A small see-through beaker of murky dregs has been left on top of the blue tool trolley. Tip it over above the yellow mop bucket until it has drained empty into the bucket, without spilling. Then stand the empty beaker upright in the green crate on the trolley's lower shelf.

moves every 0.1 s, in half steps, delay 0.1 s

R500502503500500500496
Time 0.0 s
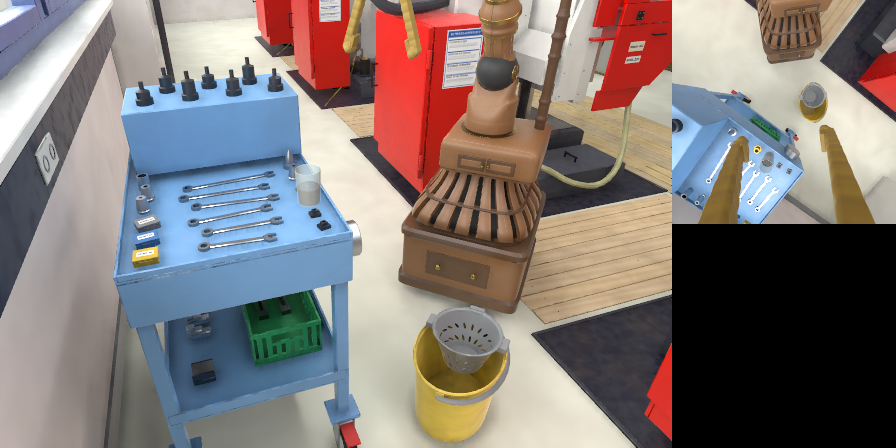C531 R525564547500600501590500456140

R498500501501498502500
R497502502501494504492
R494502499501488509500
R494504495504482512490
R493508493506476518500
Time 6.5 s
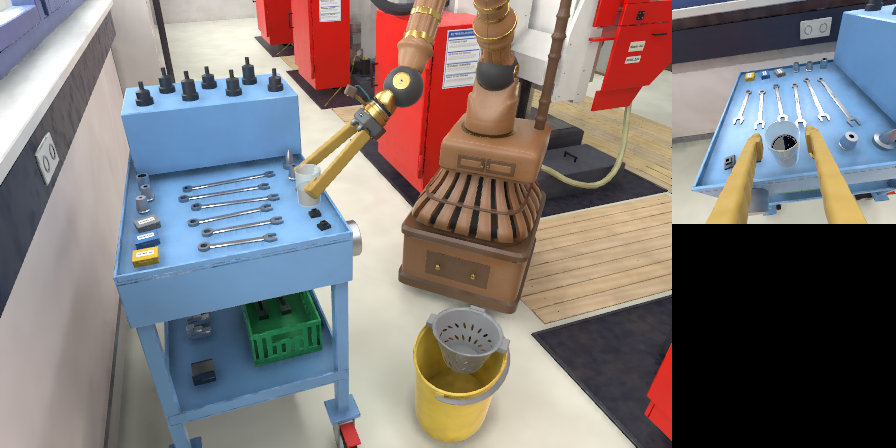C531 R477633515427564476468499595086

hold
R498502504500500500461
hold
hold
hold
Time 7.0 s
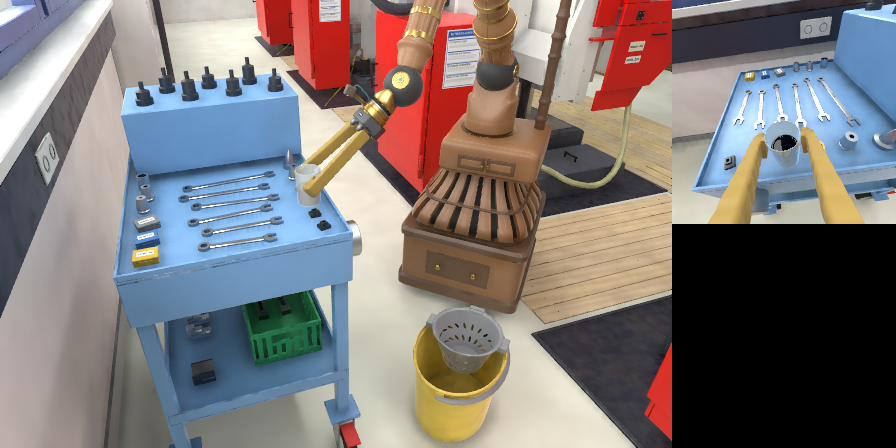C531 R477633515427564476468499595066

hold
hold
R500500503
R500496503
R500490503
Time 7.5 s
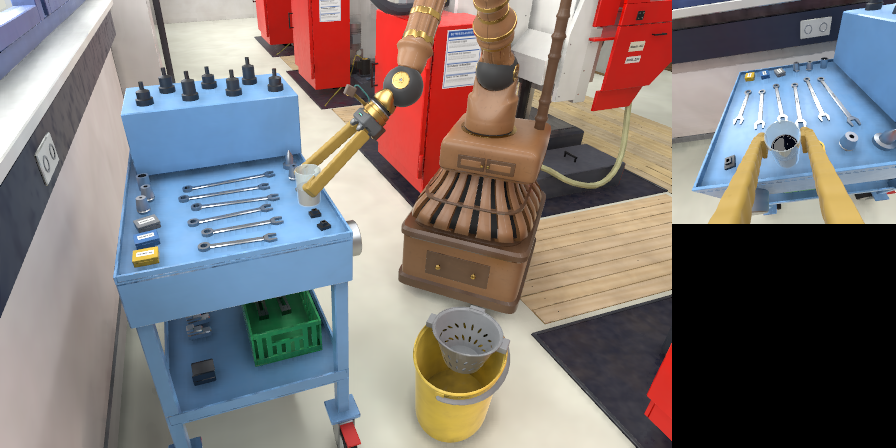C531 R477633515427564476468499595065

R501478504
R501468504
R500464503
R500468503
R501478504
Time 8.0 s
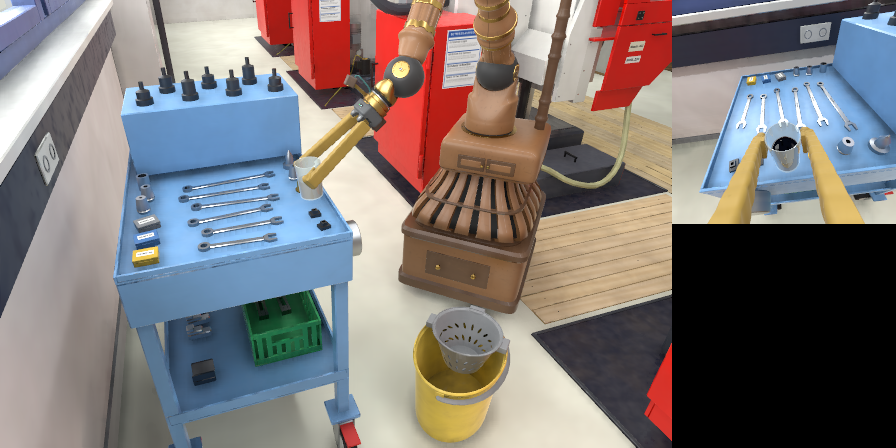C531 R477626515427564476468499595067

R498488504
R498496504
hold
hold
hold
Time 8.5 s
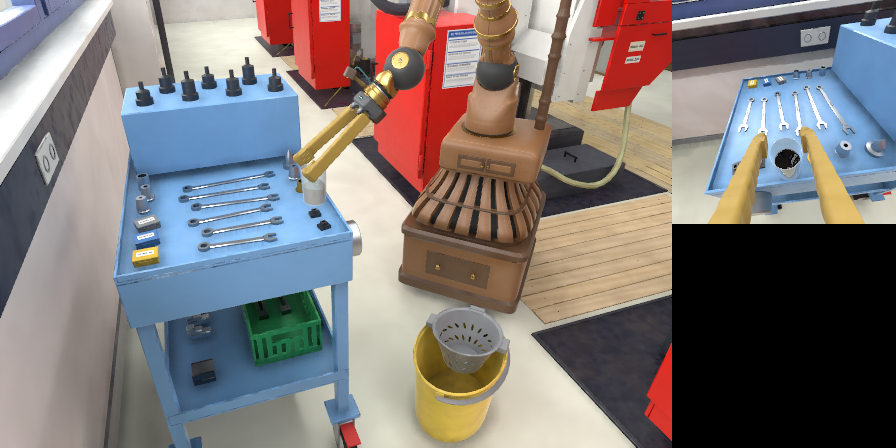C531 R477623516427564476468499595067

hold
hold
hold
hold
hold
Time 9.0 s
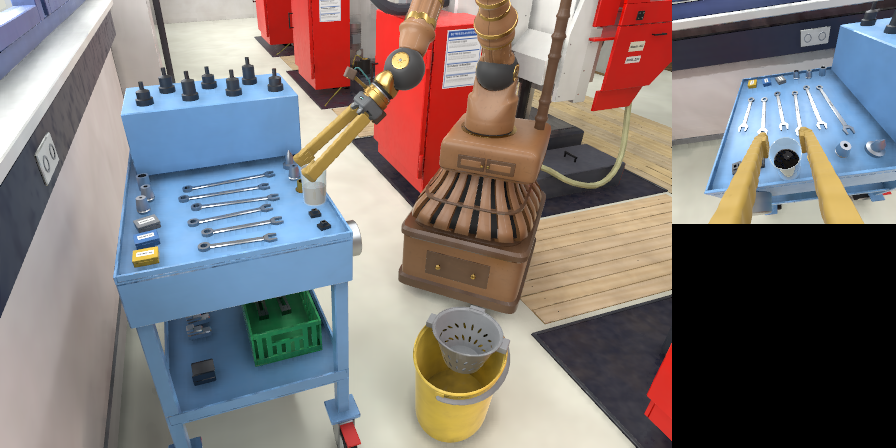C531 R477623516427564476468499595062

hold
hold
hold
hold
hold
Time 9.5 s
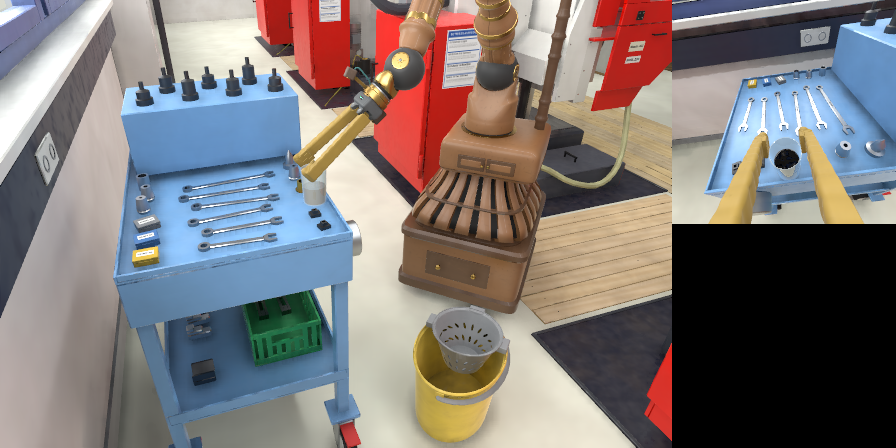C531 R477623516427564476468499595061

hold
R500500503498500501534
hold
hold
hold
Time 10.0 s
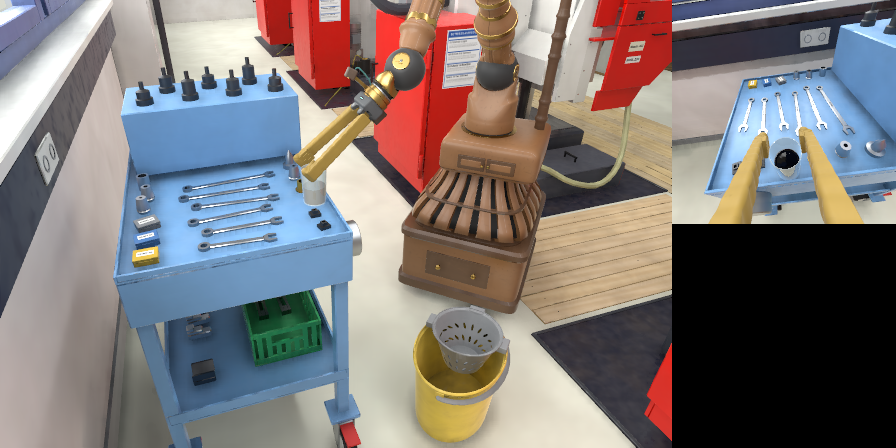C531 R477623516427564476468499595061

hold
hold
hold
hold
R500502503
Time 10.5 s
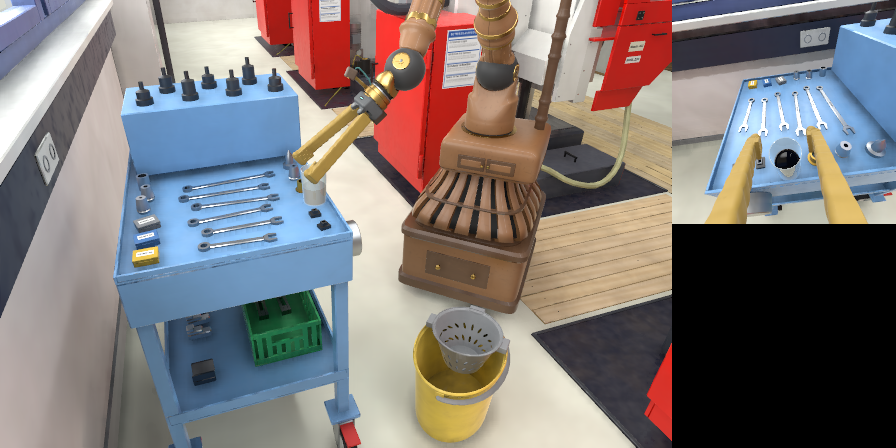C531 R477623515427564476468500595095

R503502493
R506502481
R512502459
R514502438
R509506417
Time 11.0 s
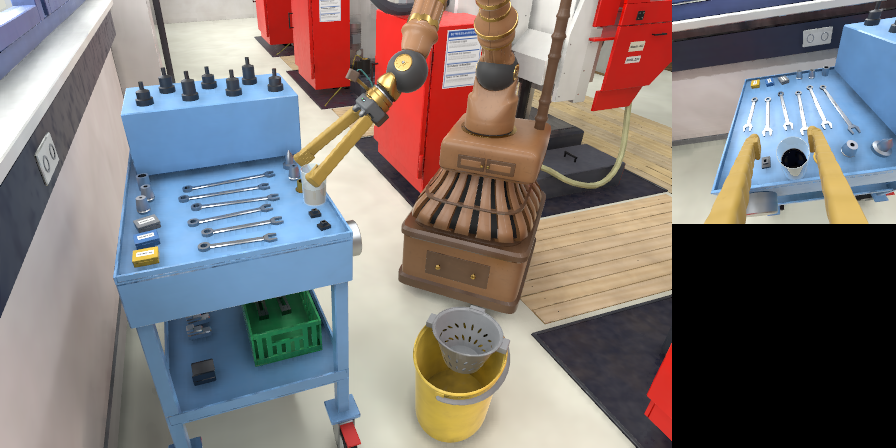C531 R479623510427564476468500595095

R499512404500500500503
R473518408
R444524422497498500496
R427526444
R426524462497498502491
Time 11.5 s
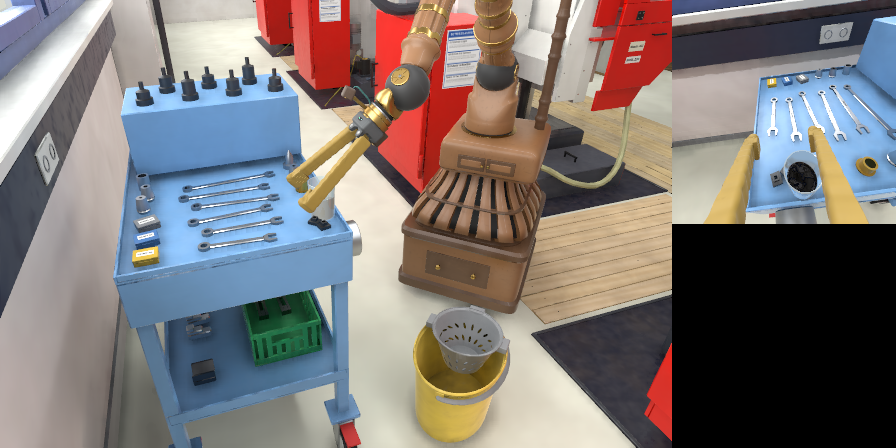C531 R472627485427565477469499595098

R432520475
R443518482498498501490
R453514490
R463510493
R475508496
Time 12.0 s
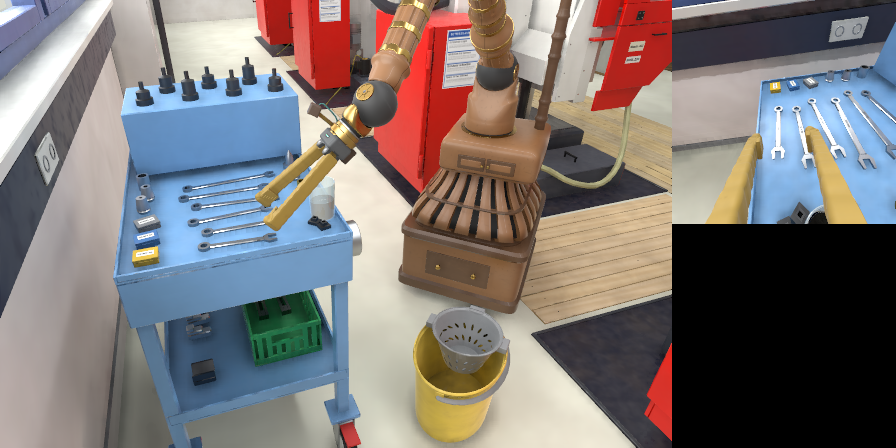C531 R457632478427565477468499595086

R484506499
R493500500
hold
R500500503498500501460
R500500503498500501460
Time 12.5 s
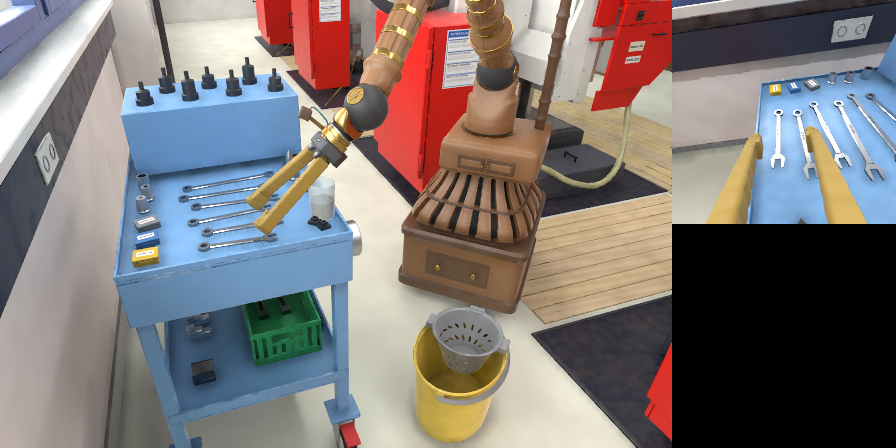C531 R454633477427564476468499595086

R500500503500500500460
hold
hold
R501500504498500501461
hold
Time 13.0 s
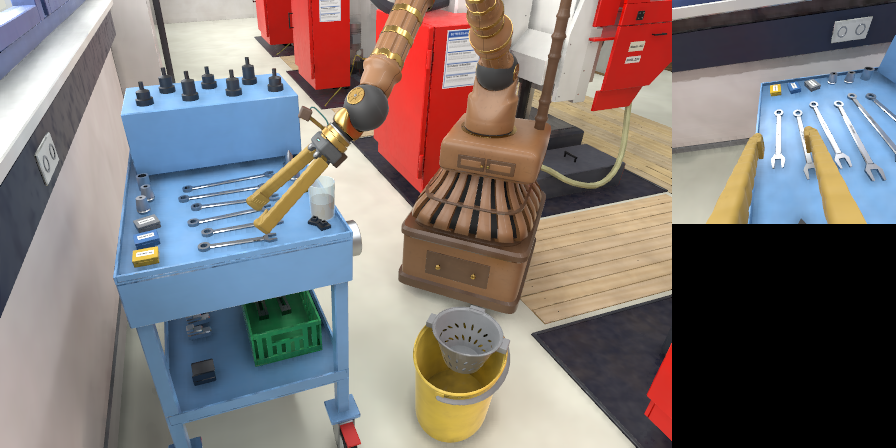C531 R454633477427564476468499595078

hold
hold
hold
hold
R498496504
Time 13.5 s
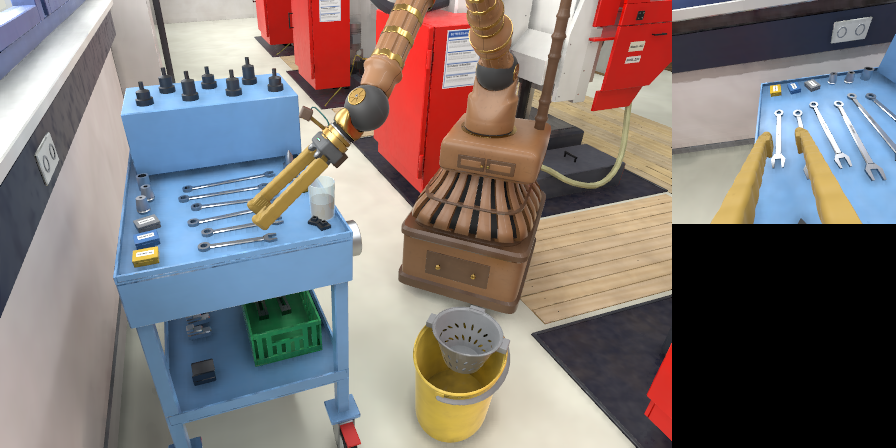C531 R454633477427564476468500595046

R498490504
R498480504
R500470503
R501466504
R501470504
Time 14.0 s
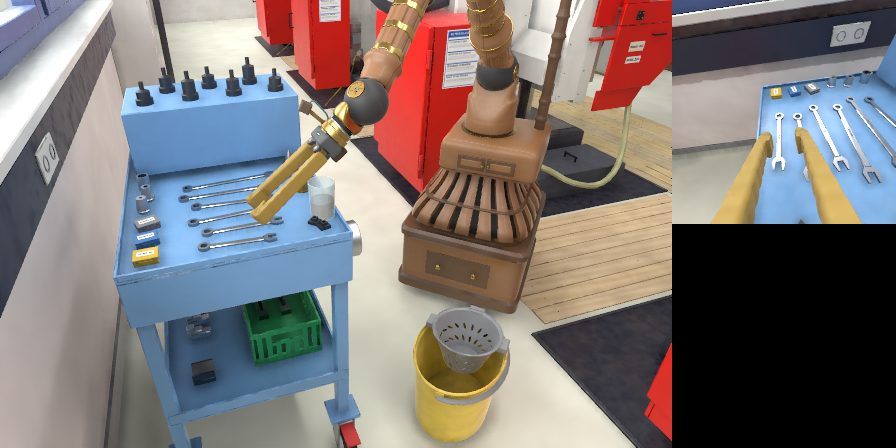C531 R453629477427564475468500595046

R500478503
R500484503
R500492503
hold
hold
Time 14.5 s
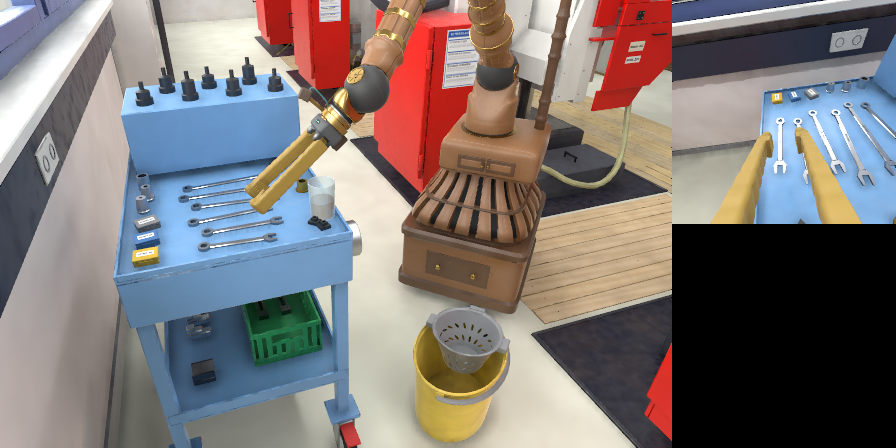C531 R454623477427564476468500595046

hold
R503494508500500500510
R509486513500500500521
R524476520
R540474531500500500531
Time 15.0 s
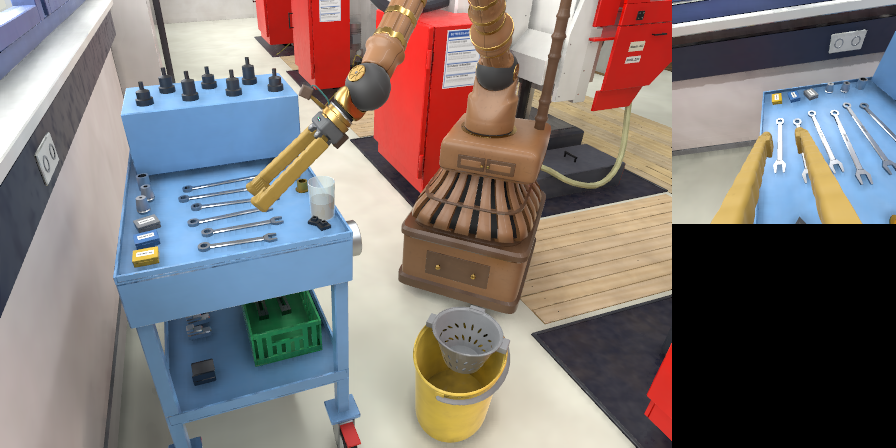C531 R455621478427564476468499595046

R561472543
R575476549500502500535
R584482555
R588490557500502497527
R592496555
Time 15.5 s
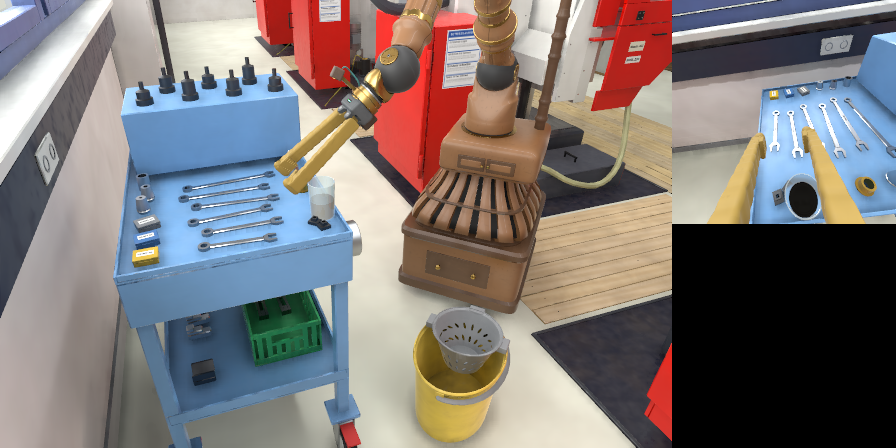C531 R475614490426563475468500595082

R589504554
R581510547
R569516541
R557518530
R544516523
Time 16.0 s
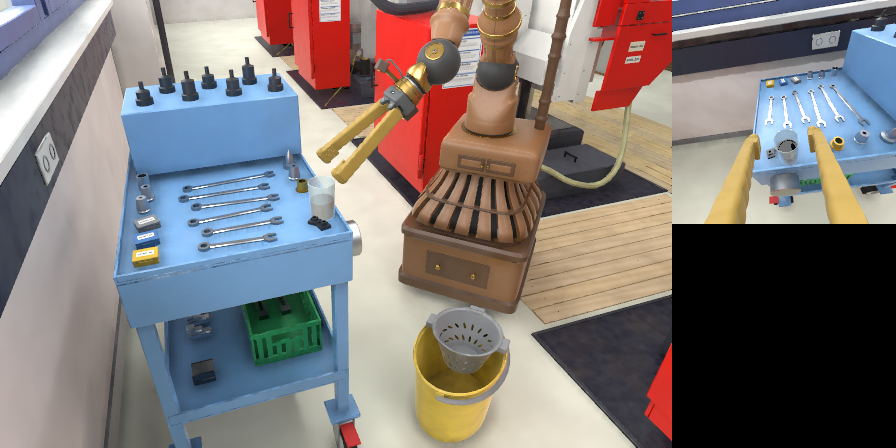C531 R496616501427563475468500595096

R527512517502500499500
R515510511
R506506505
hold
hold
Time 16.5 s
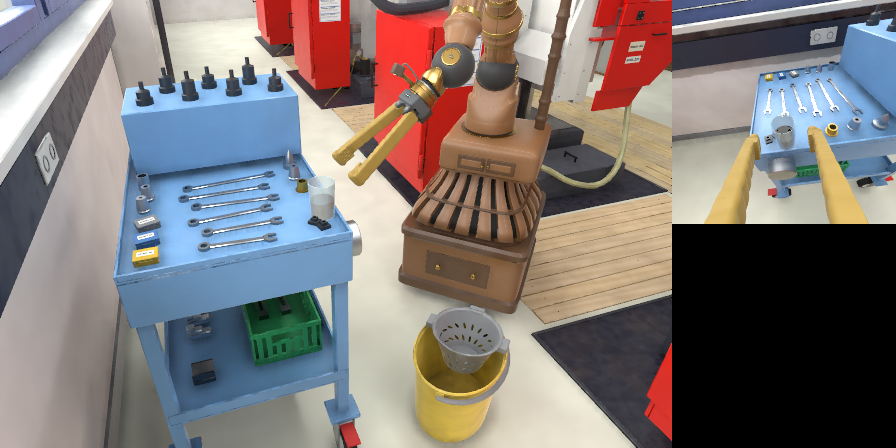C531 R503618504427564475468500595096

R490508500500500500503
R480516497500500500496
R467530492
R456540487500500500492
R453544487
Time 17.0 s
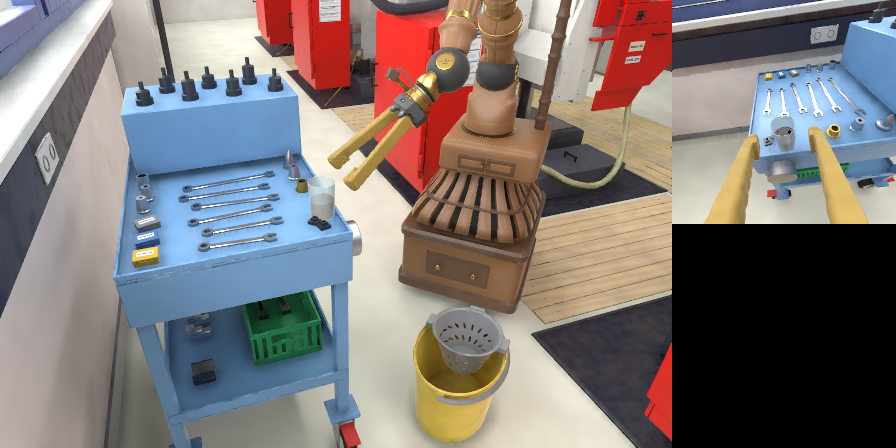C531 R499622503427564476468500595099

R456538487498500501488
R463534490
R471526494500500500496
R480518497
R489510498
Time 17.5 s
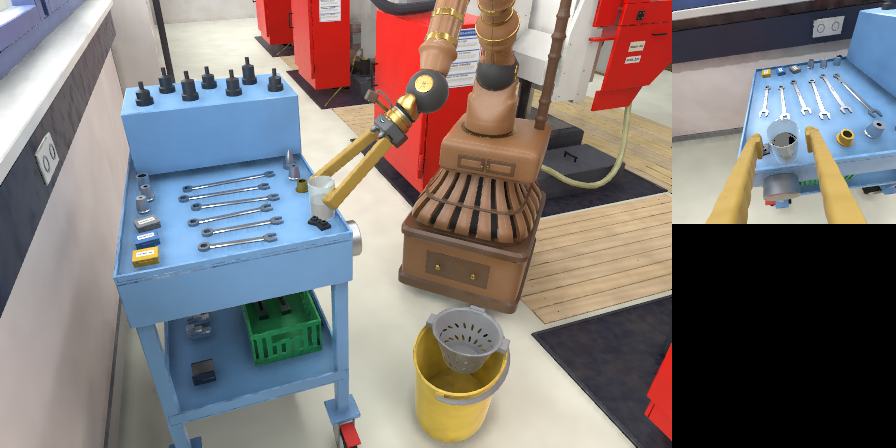C531 R488632499427564476468499595086

hold
hold
hold
R498502504498500501460
R498502504498500501460
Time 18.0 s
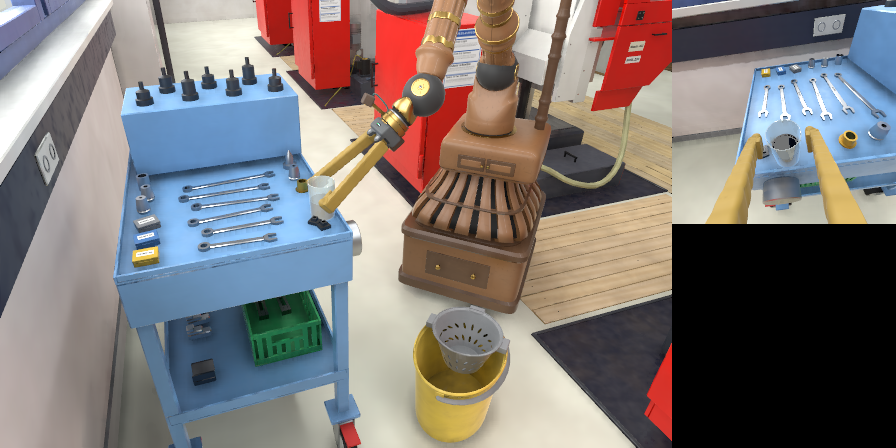C531 R487633498427564476468499595086

R500500503500500500460
R500500503
R500500503500500500466
hold
hold
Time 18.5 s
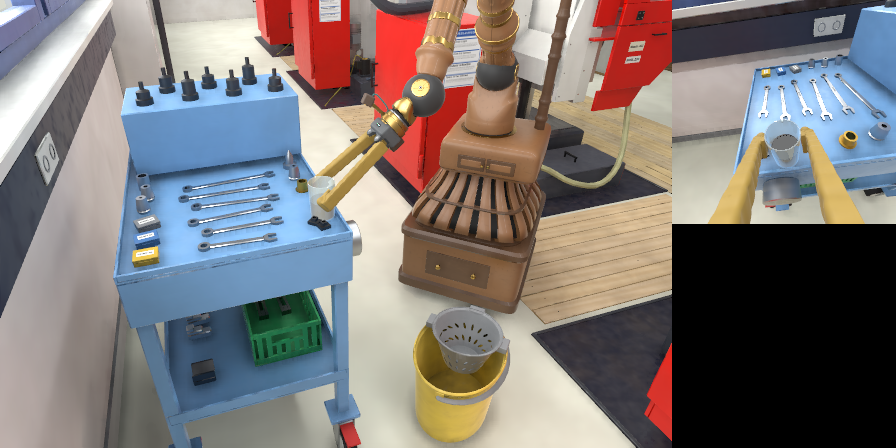C531 R487633498427564476468499595066

hold
hold
hold
hold
R500496503
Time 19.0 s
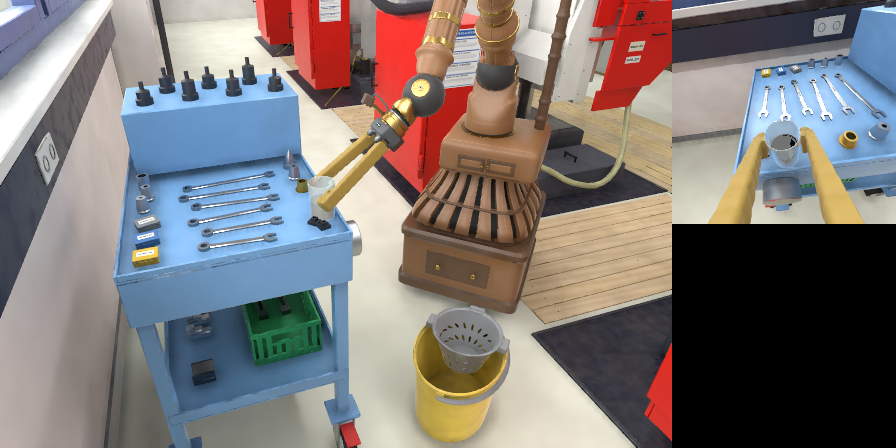C531 R487633498427564476468499595065

R500490503
R500480503
R500470503
R500464503
R500466503
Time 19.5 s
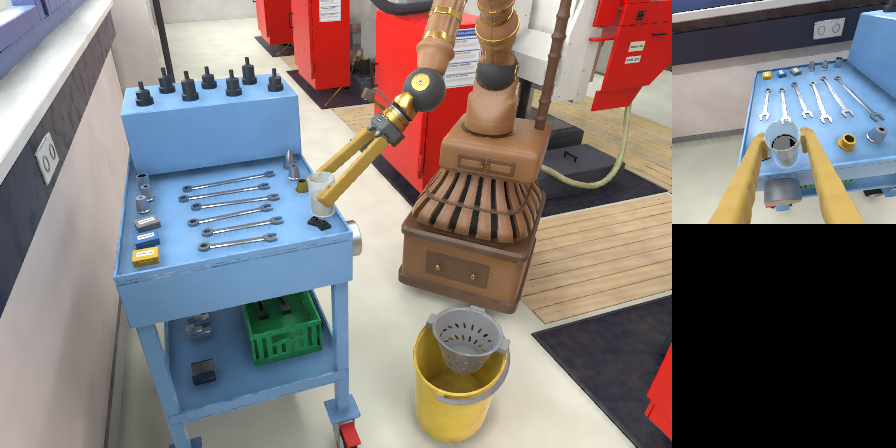C531 R487629498427564476468499595065

R500476503
R498484504
hold
hold
R500500503
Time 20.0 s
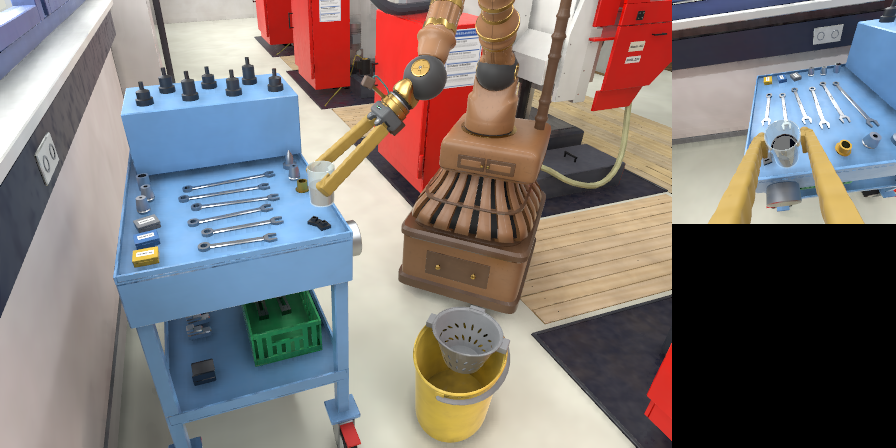C531 R486623498427564476468499595065

hold
R502500503
R509498506
R517496510
R529496513
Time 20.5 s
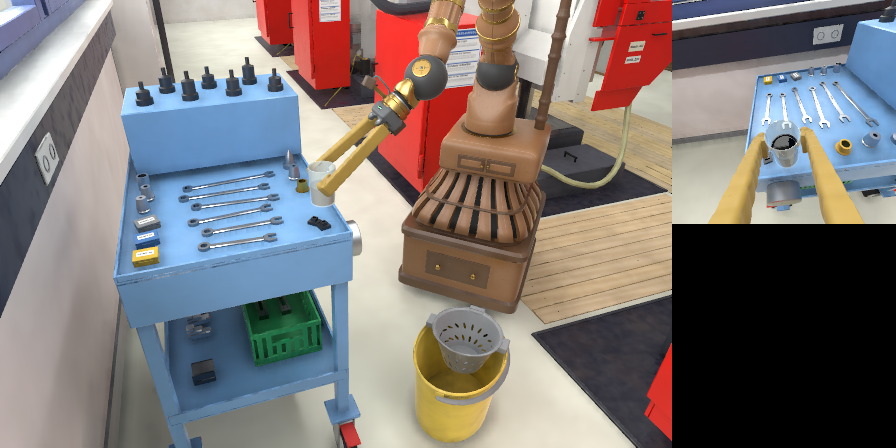C531 R487623498427564476468499595065

R542498517
R560498521
R579500524
R594508523
R604520521
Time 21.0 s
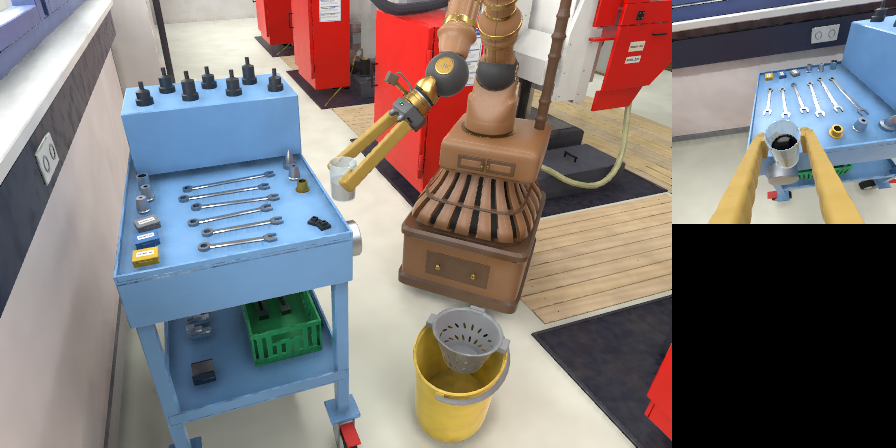C531 R502622502426563476468500595065

R605538515
R601554506
R591572496500502497500
R582584487
R573592484
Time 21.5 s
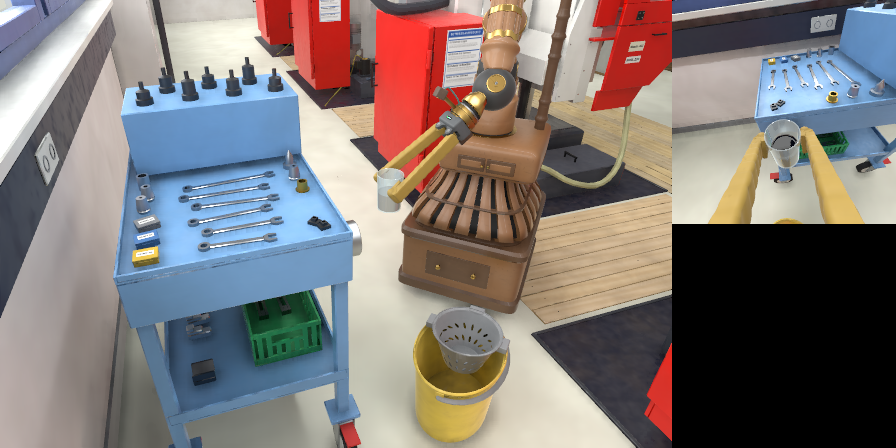C531 R529634504426563476469500595065

R567598483
R561600483
R557602480
R556602479
R555602480
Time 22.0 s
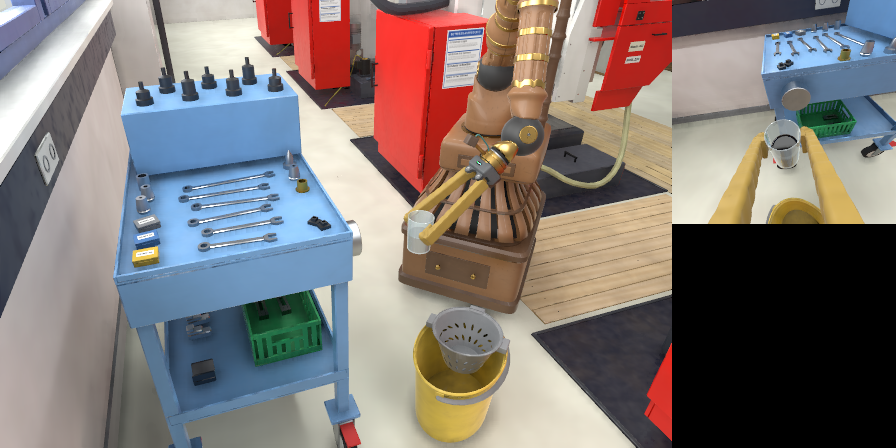C531 R547660498426564477469499595065

R553602481499500498500
R551602482499502498500
R548604485495504496500
R548606485490508493500
R547606483487512489500
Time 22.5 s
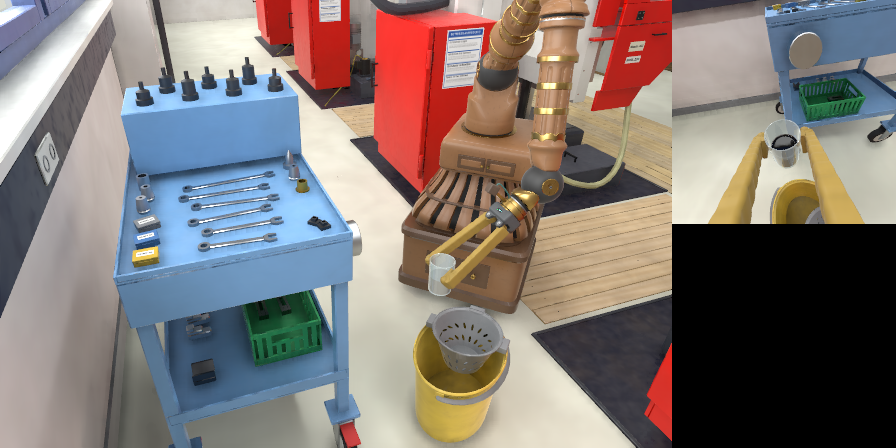C531 R562689492426564478472501596065

R547606486483516487500
R542608487481518487500
R536608489479520485500
R533602491479520485500
R530596493481518487500
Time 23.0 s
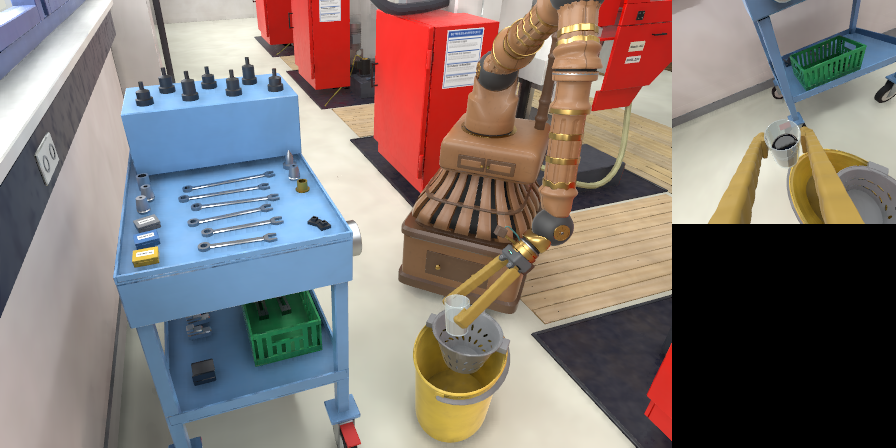C531 R574719487429567479489518598065

R522586494483516487500
R518576497487514489500
R512558496490510493500
R509544499493506493500
R504530499494504495500
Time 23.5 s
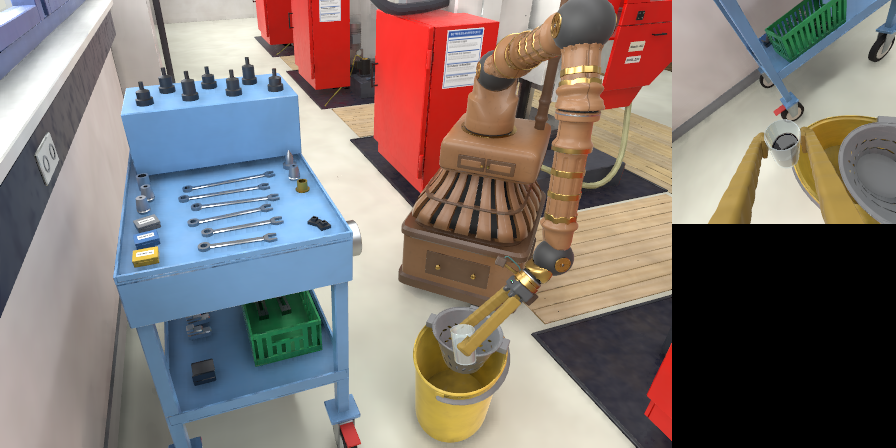C531 R580742485432571480506532594065

R503522500
R501510502499502498500
hold
hold
hold
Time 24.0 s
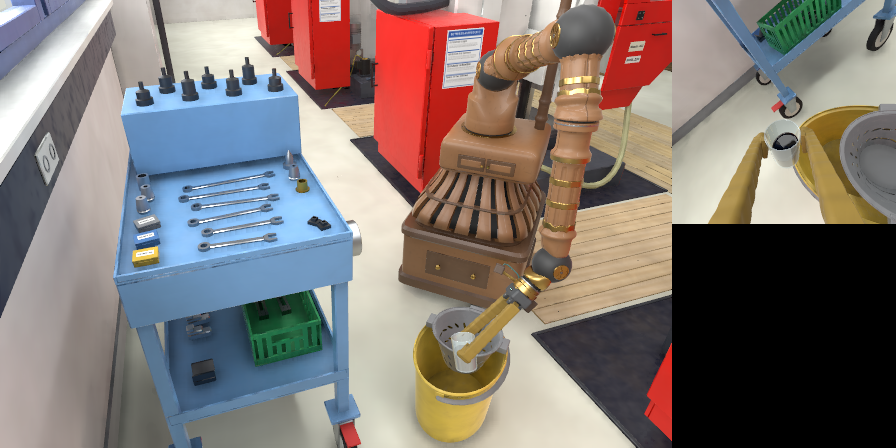C531 R580746485434572480509534594065

hold
hold
R501498502
hold
hold
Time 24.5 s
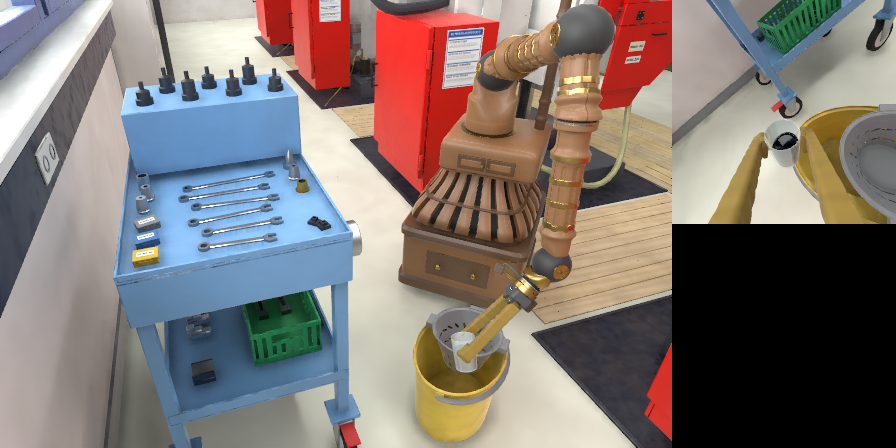C531 R581746485434572480509534594065

hold
R498500501497502500500
R498500501493504497500
R497498500491510494500
R497498500487516492500
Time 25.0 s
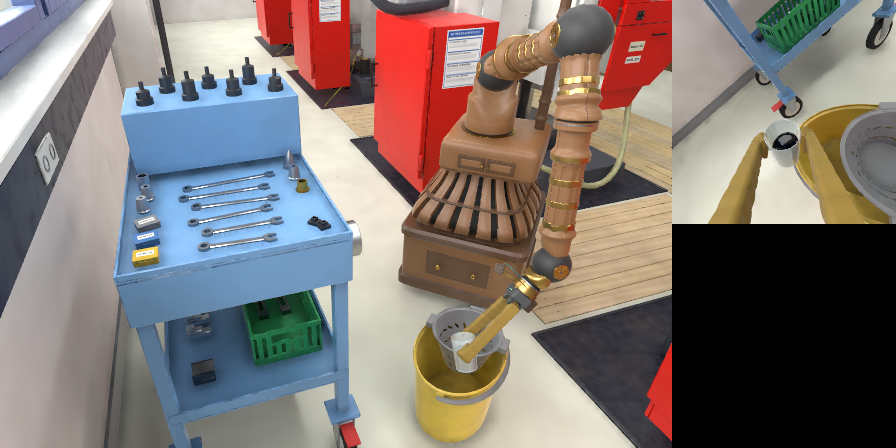C531 R580746485434572480512537592065

R496500498483520490500
R495502496480524490500
R493502497477526489500
R493502497477528489500
R493502497479528491500
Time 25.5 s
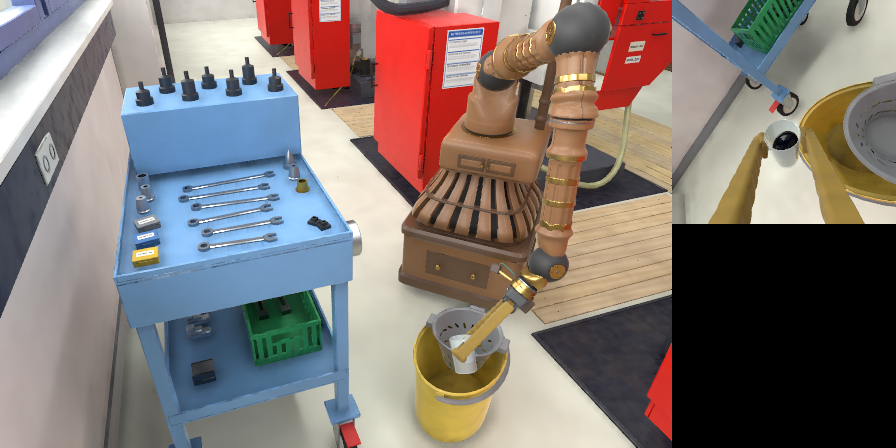C531 R579747483436575481535550579065

R493502497479526491500
R490502497477526492500
R489502495477526492500
R488502494476526495500
R488504494478526496500
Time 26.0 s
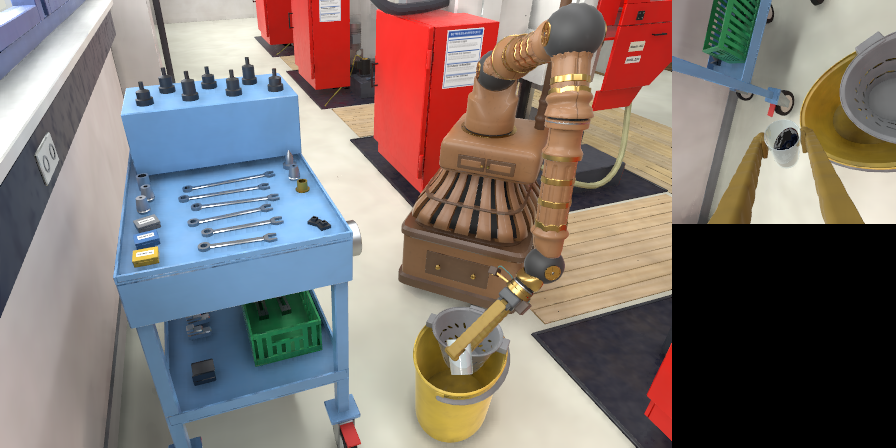C531 R577747482437576481555560558065

R489504495478524496500
R489502495478522496500
R488502497477522499500
R486504498478522501500
R487506499478522501500
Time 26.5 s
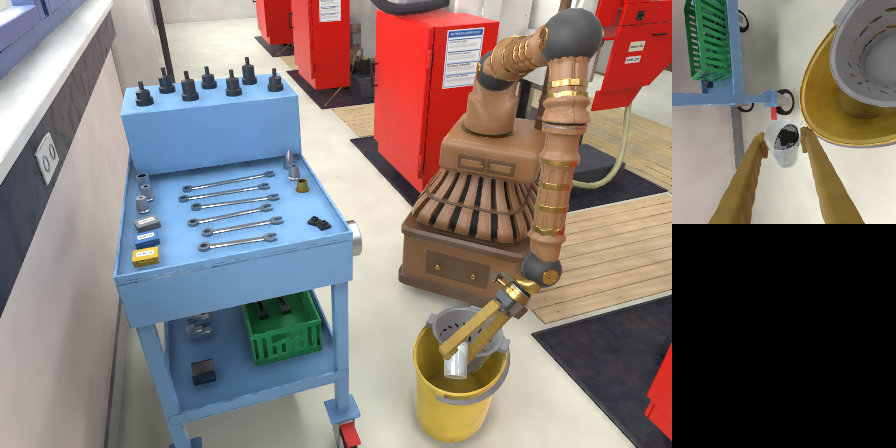C531 R574748480435573480567568530065

R490504503477522502500
R491504504475520503500
R490504507475520503500
R491506509475520503500
R493506510476518505500
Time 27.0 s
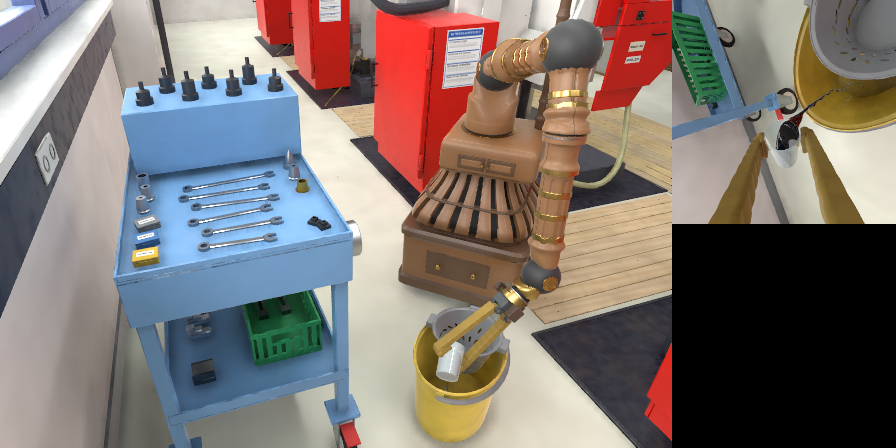C531 R570750480429567478569572498065

R493506510476518505500
R495504511475518506500
R497504512473518507500
R497504517473516507500
R500502517471516508500
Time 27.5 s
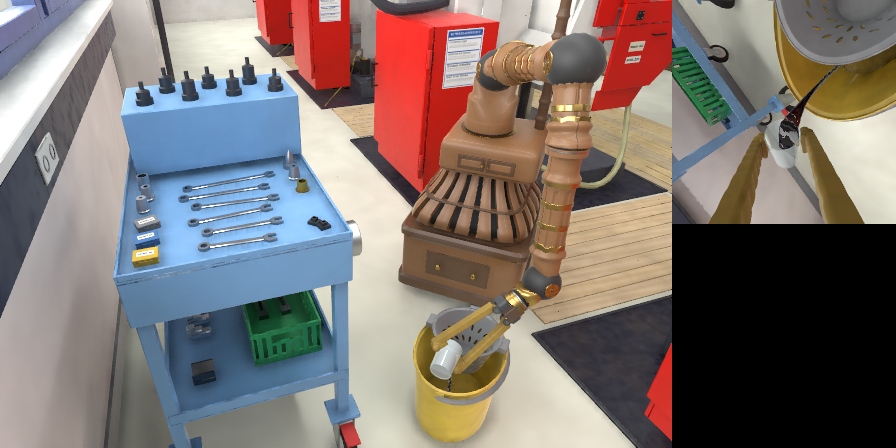C531 R569751483423559477563572472065

R502500520469516508500
R504500522469516508500
R504498519469516508500
R506498518469516508500
R506498518469514508500
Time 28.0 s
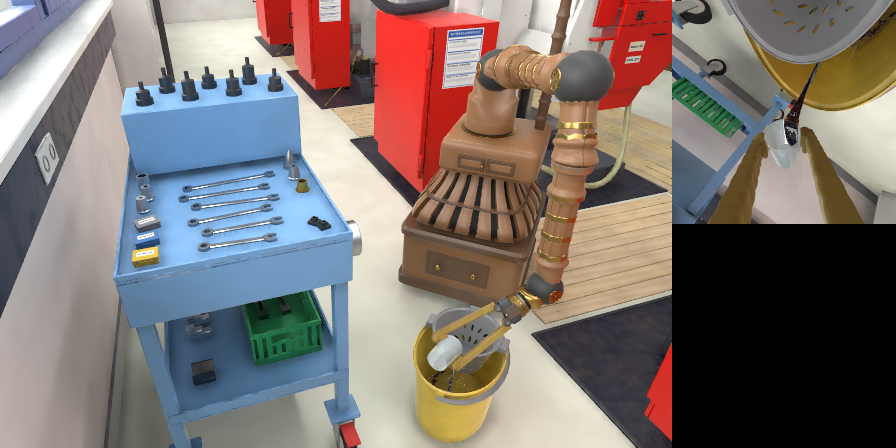C531 R570751487415547474552563443065

R505496514470512507500
R503496510475510506500
R500498507479506505500
R501500504484504505500
R501500504490504503500
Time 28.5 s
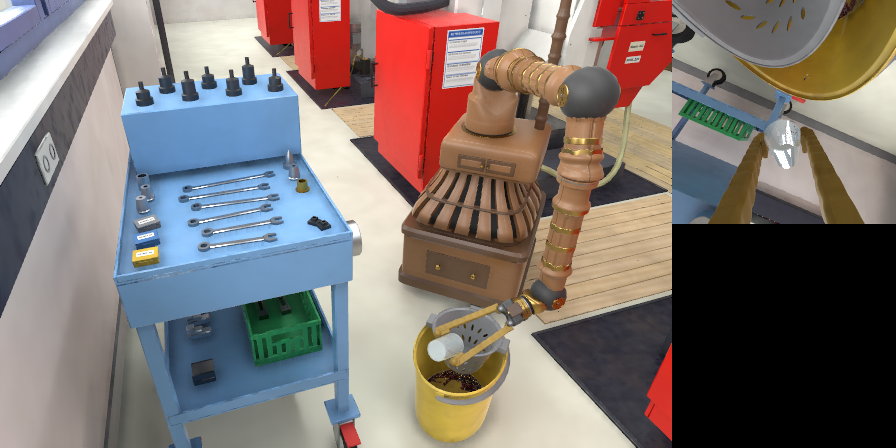C531 R571751490410535473542549424064

R501500504494502502500
hold
R501500502498500501500
hold
hold
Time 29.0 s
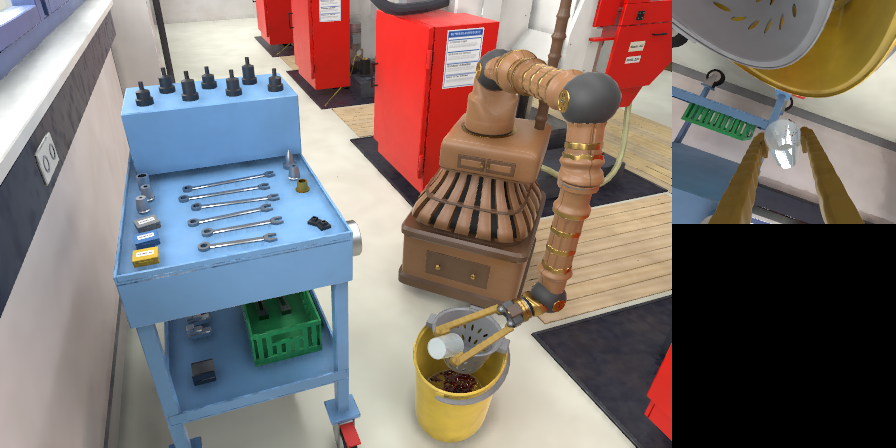C531 R571750491409532472540545420064

hold
hold
hold
hold
hold
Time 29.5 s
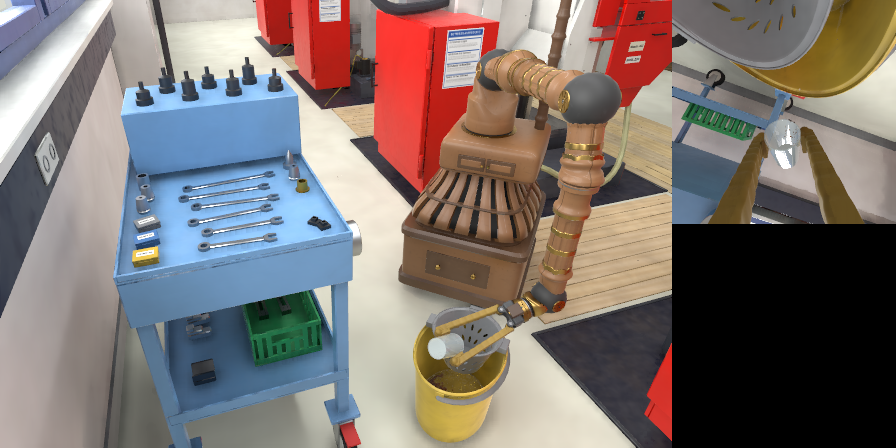C531 R571751491409532472540545420064

hold
hold
hold
hold
hold
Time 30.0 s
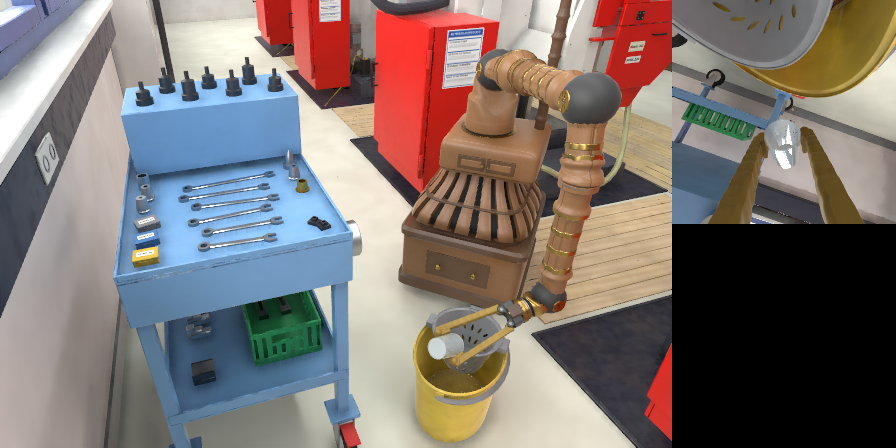C531 R571751491409532472540545420064

hold
hold
hold
hold
hold
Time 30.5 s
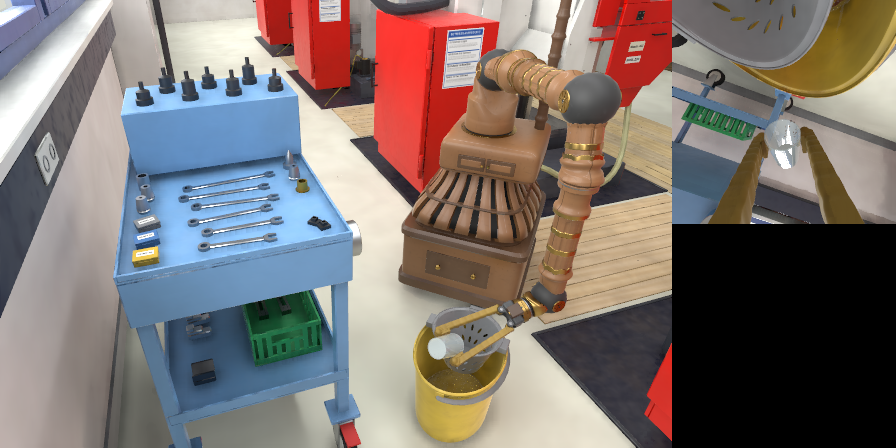C531 R571751491409532472540545420064

hold
hold
hold
hold
hold
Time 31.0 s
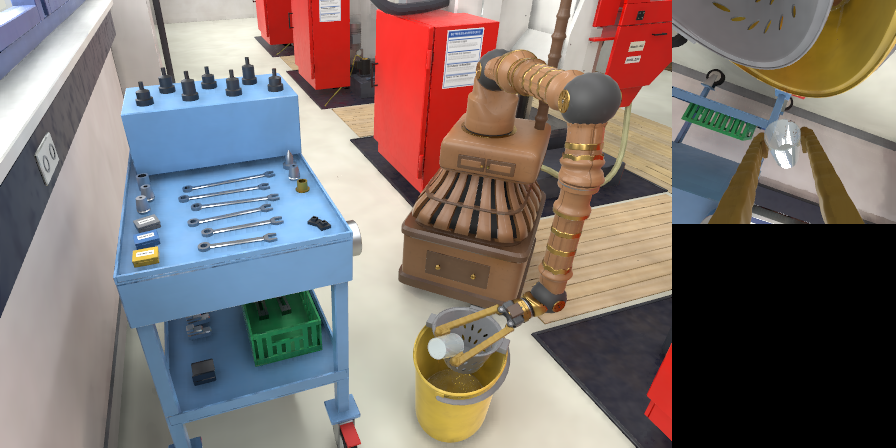C531 R571751491409532472540545420064

hold
hold
hold
hold
hold
